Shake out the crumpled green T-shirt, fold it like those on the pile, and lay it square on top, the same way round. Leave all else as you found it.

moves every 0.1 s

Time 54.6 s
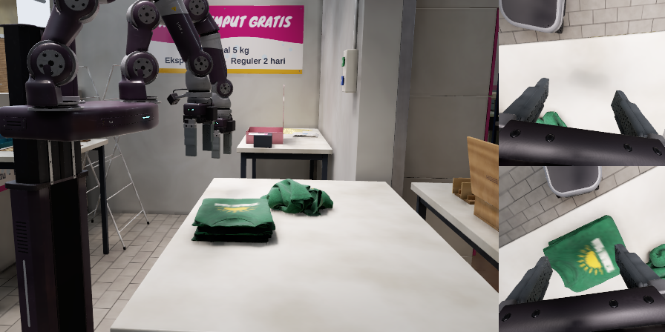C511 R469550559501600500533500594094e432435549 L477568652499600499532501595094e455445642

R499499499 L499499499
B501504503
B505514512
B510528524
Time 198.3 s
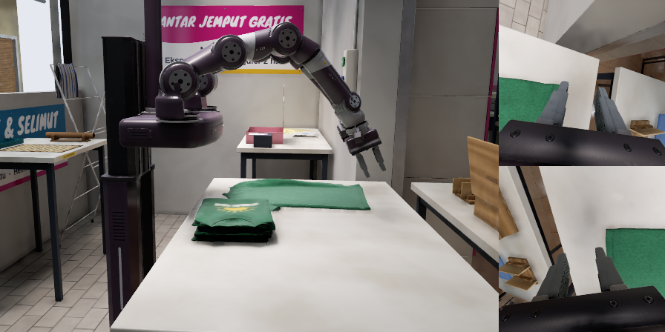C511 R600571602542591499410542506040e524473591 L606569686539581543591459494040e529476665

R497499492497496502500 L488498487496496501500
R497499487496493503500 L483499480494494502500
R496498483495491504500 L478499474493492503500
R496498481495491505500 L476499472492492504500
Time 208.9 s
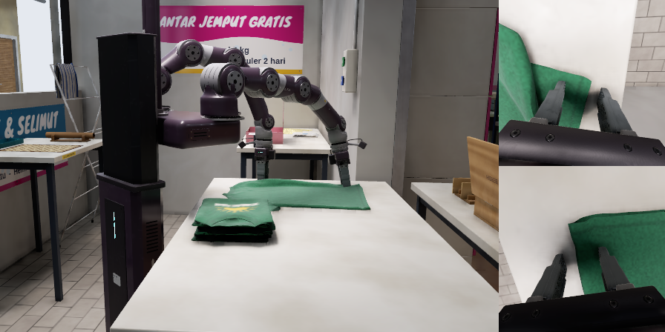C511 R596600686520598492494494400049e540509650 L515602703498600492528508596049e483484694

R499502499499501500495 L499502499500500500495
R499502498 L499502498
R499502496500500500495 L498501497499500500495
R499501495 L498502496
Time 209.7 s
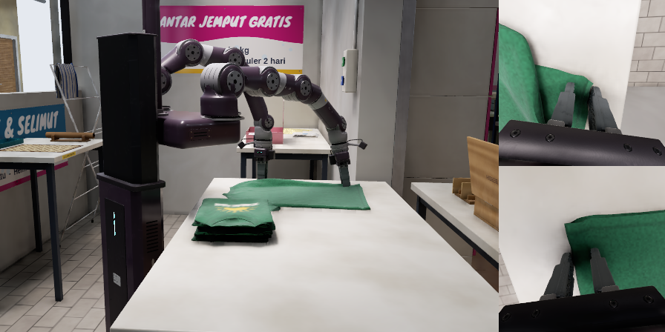C511 R596600685520598492494493400028e540508650 L514602703498600492528508596024e484484693

R499501494500500499490 L499501495500500500497
R499501495500500499490 L499501495
R498501495499500500497 L499501496499500500493
R498502496 L499501496
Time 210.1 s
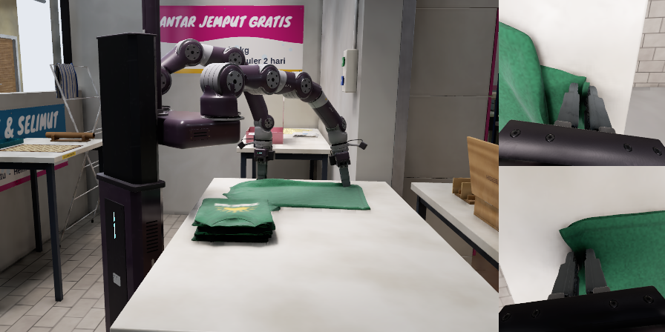C511 R596600683521598492493493400015e541506649 L514602701497600492528508596014e484484692

R499502496500500500495 L498501497500500500496
R499501496 L498501497
R498502496500500500497 L498501497500500500496
R498502496 L498501497
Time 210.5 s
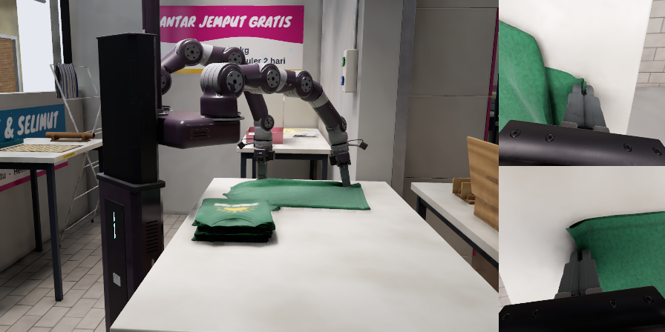C511 R596600682520598492493493400004e541504649 L514602700497600492528509596005e484483692

R498502496500500500495 L498501498
L498501498
R499501498
hold
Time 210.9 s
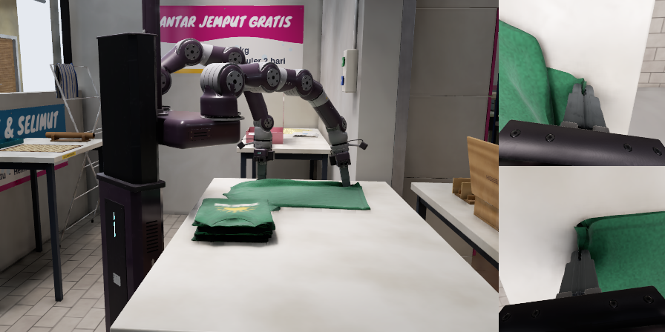C511 R595600681520598492493493400002e541504649 L514602699497600492528509596005e484483691

R499502498 L499502499
hold
hold
L499501499
hold
hold
hold
hold
hold
hold
L498502499
hold
L499501499
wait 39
R498500499 L499500500
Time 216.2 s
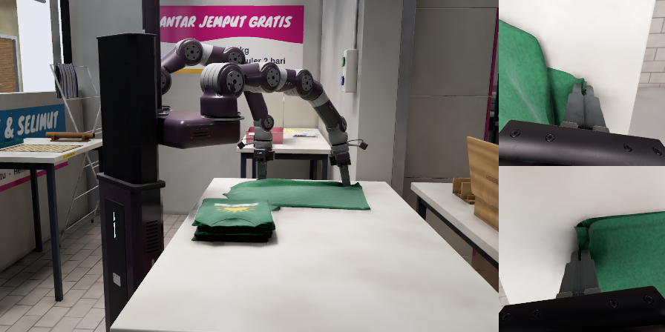C511 R596600681520598492493493400002e541504649 L514602699497600492528509596005e484483691

R498498499 L499497501
R499496499 L499493503500500499500
R499494499 L499490504
R499493500 L500490505501499499500
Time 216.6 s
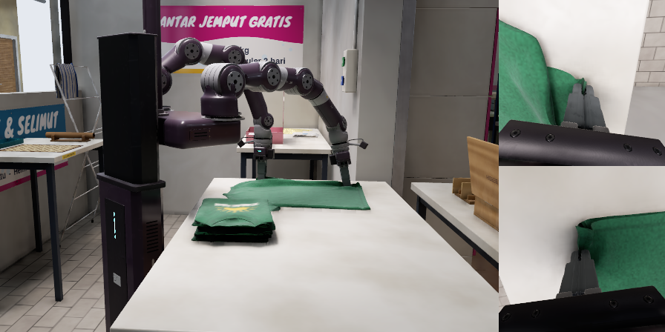C511 R596599681520598492493493400002e541502649 L514601700498600492528509596004e483481692

R499494500 L500491506501498500500
R499496500501500499500 L501492507501498500500
R499496499502500499500 L501492508502498500500
R499496499 L501493508502497499500
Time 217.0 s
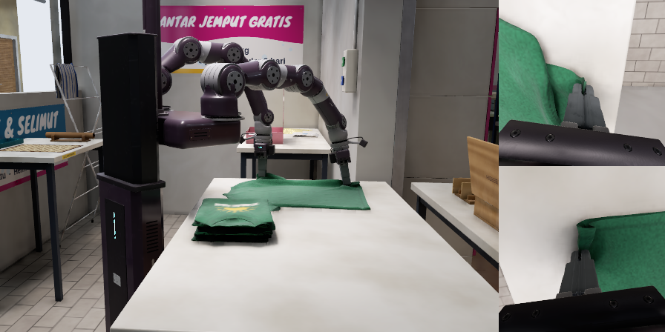C511 R596597681521597493493495400002e541500648 L514597703498600493525507597004e482479693

R498497499501500499500 L501493509502498499500
R499497500502500499500 L502494509502498500500
R499497500 L502493510502498500500
R499497499501500499500 L502493510502497500500
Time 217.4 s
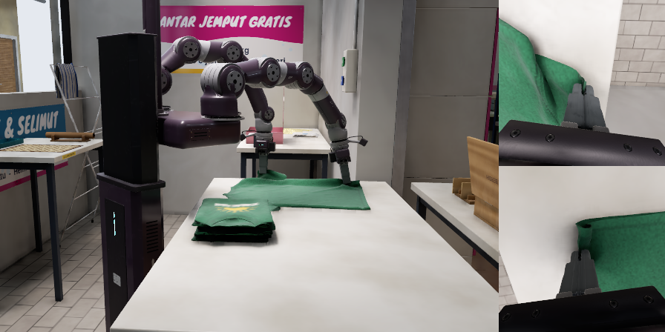C511 R595596681522597495493497400002e541497648 L515594707499600496522504597004e481477694

R499497498501500499500 L502493510502497499500
R499497499502500499500 L502494510502498499500
R499497499502500499500 L501494510502498499500
R498497499 L501495508502498500500
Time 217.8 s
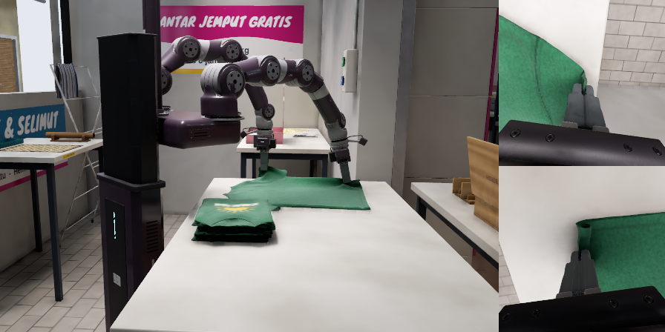C511 R595596681523597497493499400002e541495648 L516592711500600498519502598004e480476695

L501496505
R499498500 L500497502
hold
hold
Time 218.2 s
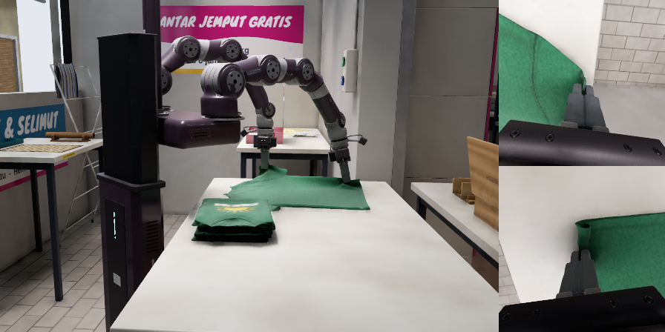C511 R595595681524597497493499400002e541495648 L517591713500600500518501598004e480476695

L499499500
hold
hold
hold
L498499500
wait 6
R499498499501500499500 L499496498
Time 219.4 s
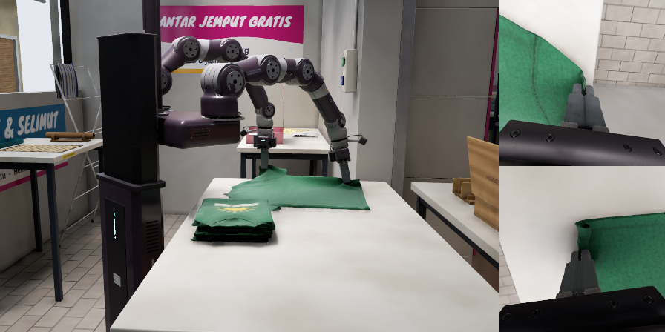C511 R595595681524597497493499400002e541495648 L517591713500600500518500598004e480476695

R499496498 L498492495
R499495496 L498487491501499501500
R498494496 L497484489501499503500
R498493496500500499500 L498482488
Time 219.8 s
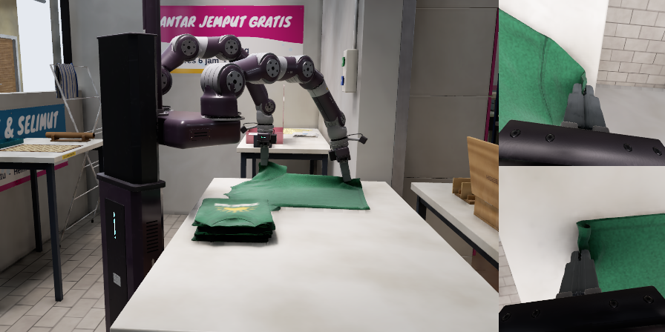C511 R595594680524597498493500400002e541492647 L516587711499600500517500599004e480472693

R498493496 L498482488500500502500
R499493496500500499500 L498484488500500503500
R499494496 L498486487500500503500
R499495495 L497489486500500503500
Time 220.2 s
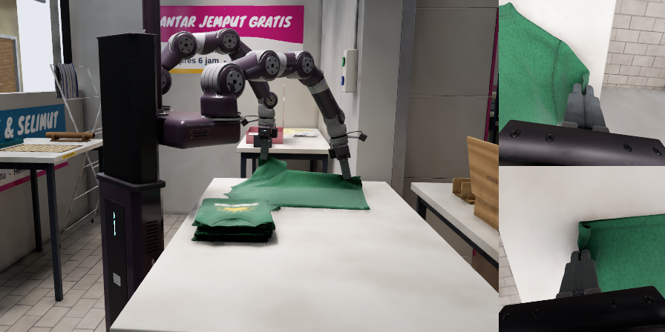C511 R595592678526597498493500400002e541489646 L516580705495600501517500599004e479467689

R498496495 L497490485
R498496494 L497491484500499502500
R498496494 L497493483500498502500
R498496493 L497493482500498502500
